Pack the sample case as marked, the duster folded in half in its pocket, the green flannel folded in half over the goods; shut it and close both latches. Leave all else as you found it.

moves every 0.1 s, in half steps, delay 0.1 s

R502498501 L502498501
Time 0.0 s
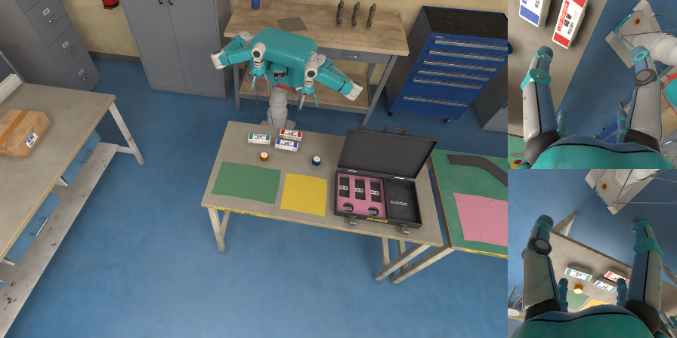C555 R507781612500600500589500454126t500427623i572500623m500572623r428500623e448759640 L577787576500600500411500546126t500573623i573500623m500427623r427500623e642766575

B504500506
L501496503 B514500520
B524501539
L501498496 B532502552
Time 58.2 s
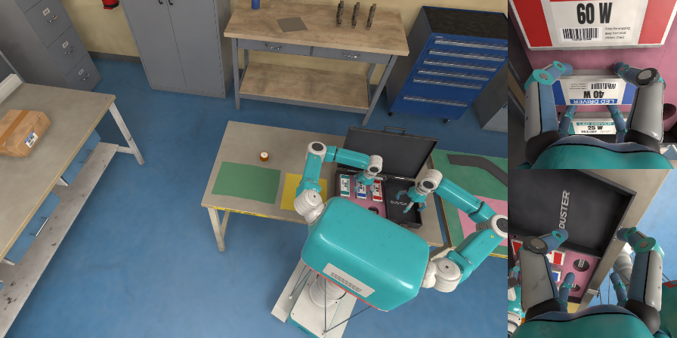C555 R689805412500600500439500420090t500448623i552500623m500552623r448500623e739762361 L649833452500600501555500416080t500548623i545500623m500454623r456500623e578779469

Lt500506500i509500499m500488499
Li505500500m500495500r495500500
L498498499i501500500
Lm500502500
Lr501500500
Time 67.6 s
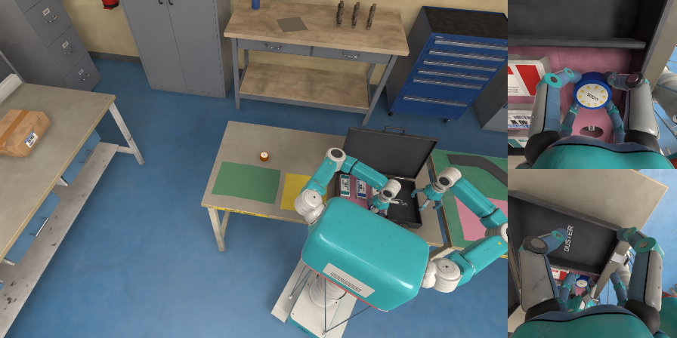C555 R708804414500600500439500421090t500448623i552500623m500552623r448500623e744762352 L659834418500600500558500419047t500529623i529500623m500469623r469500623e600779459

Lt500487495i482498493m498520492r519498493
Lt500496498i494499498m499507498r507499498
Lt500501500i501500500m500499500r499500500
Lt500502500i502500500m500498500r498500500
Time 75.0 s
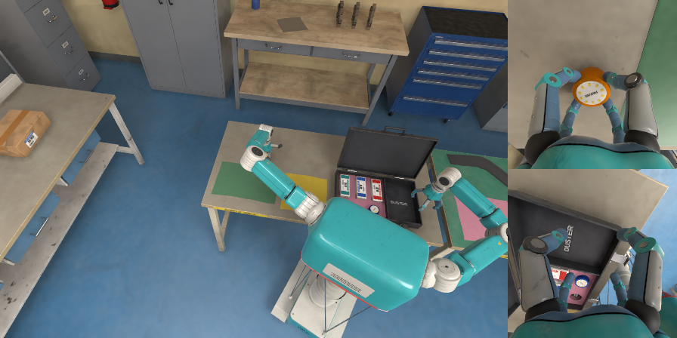C555 R708804414500600500439500421090t500448623i552500623m500552623r448500623e744762352 L516834509500600501557500418046t500529623i531500623m500469623r471500623e499756443

L505456496
L520446482
L535444466
L558452450
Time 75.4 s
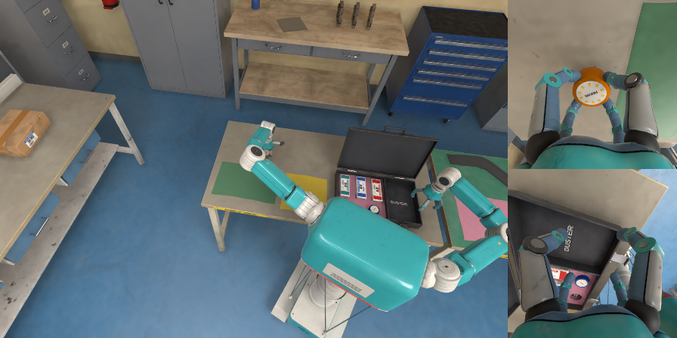C555 R708804414500600500439500421090t500448623i552500623m500552623r448500623e744762352 L520824506500600501557501418046t500529623i531500623m500469623r471500623e497750439

L578462439
L584470434
L584472434
L585474432498498499500
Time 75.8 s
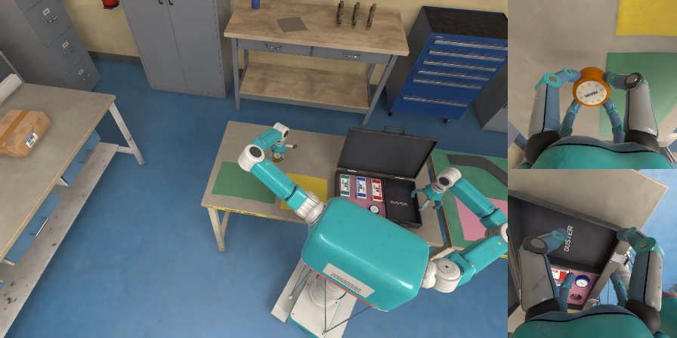C555 R708804414500600500439500421090t500448623i552500623m500552623r448500623e744762352 L539818492500600501557501418046t500529623i531500623m500469623r471500623e497745435

L585478432
L582480433
L580482433
L581486432
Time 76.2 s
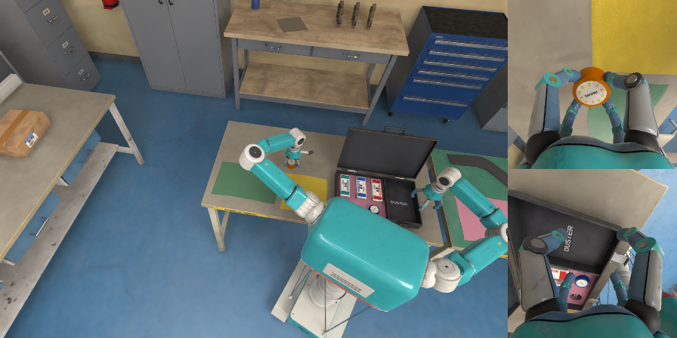C555 R708804414500600500439500421090t500448623i552500623m500552623r448500623e744762352 L557814478500600501557501418046t500529623i531500623m500469623r471500623e498746438

L584488431
L583488428
L581488427e541542557
L580488429e556540563
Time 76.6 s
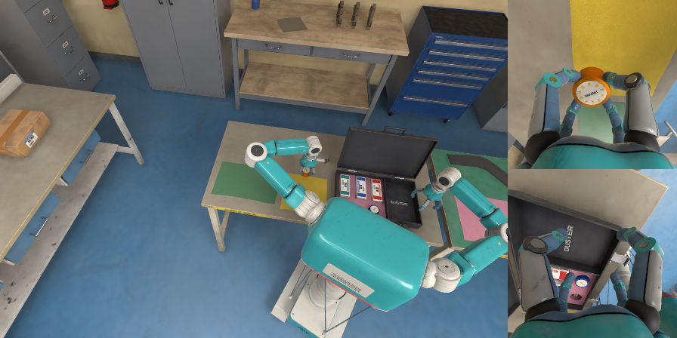C555 R708804414500600500439500421090t500448623i552500623m500552623r448500623e744762352 L575812462500600501557501418046t500529623i531500623m500469623r471500623e504755449

L581490432e575544568
L584492431e592548571
L587494429e613542568
L587498429500498500500e625534559
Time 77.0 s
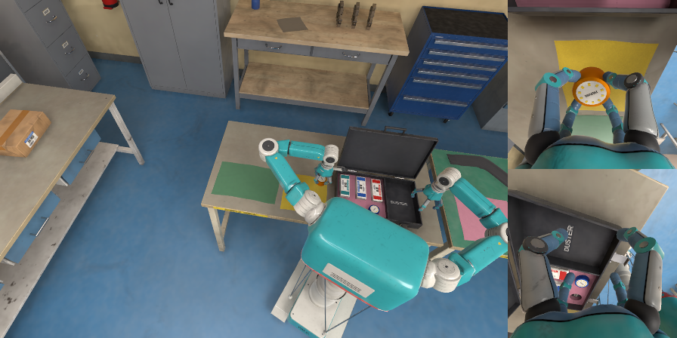C555 R708804414500600500439500421090t500448623i552500623m500552623r448500623e744762352 L594811447500600501557501418046t500529623i531500623m500469623r471500623e524765464

L586502431e628530547
L584508431498498499500e632526530
L582514430
L574516434
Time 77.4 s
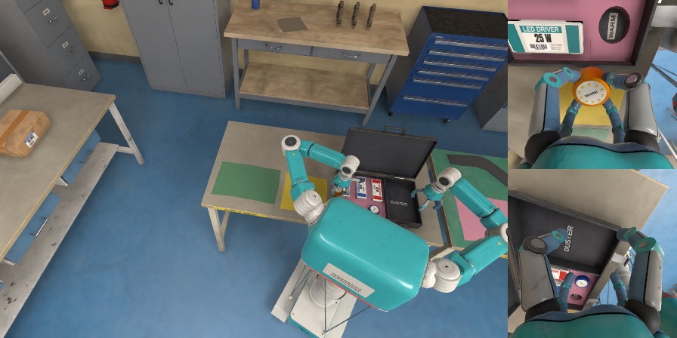C555 R708804414500600500439500421090t500448623i552500623m500552623r448500623e744762352 L613814433500600500558500419046t500529623i531500623m500469623r471500623e554771472

L566518443t500482492m501526488r524499489
L551516457m501526488
L535512470i474499489m501526489
L519506484i474499489m502526489
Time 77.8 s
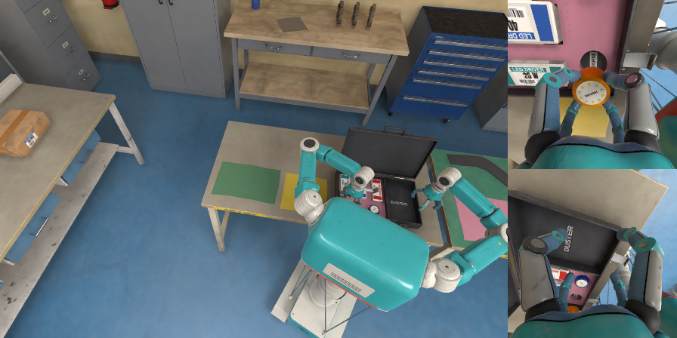C555 R708804414500600500439500421090t500448623i552500623m500552623r448500623e744762352 L625818423500600500558500419046t500529623i531500623m500469623r471500623e571774470

Li474499489m502526489
Li474499489m502526489
Li474499489m502526489
L498498499t500482493i474499489m502526489r524499490
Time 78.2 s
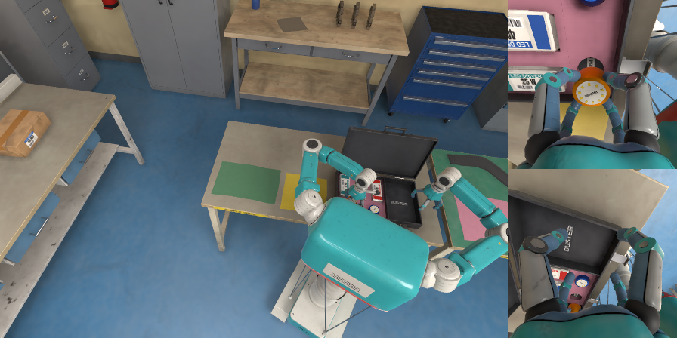C555 R708804414500600500439500421090t500448623i552500623m500552623r448500623e744762352 L626819423500600500558500419046t500529623i531500623m500469623r471500623e572775470

L501512498i474499489m502526489r524499490
L504528501503500499500i474499489m502526489r524499490
L506534502i474499489m502526489
L504534501i474499489m502526489r524499490
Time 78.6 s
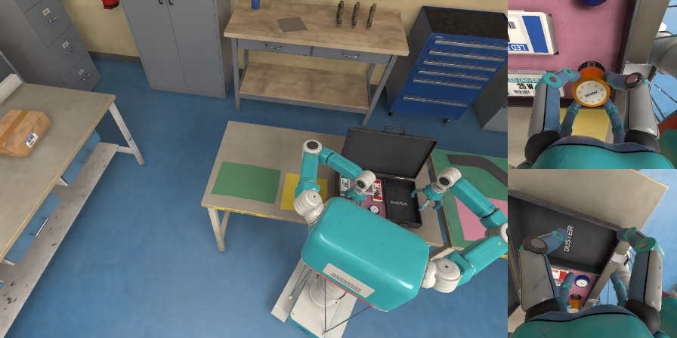C555 R708804414500600500439500421090t500448623i552500623m500552623r448500623e744762352 L627824423500600501558501419046t500529623i531500623m500469623r471500623e573778470

L500530500i474499489m502526489r524499490
L498524499i474499489m502526489r524499490
L498520499i474499489m502526489r524499490
L499522497i475499489m502526489r524499489
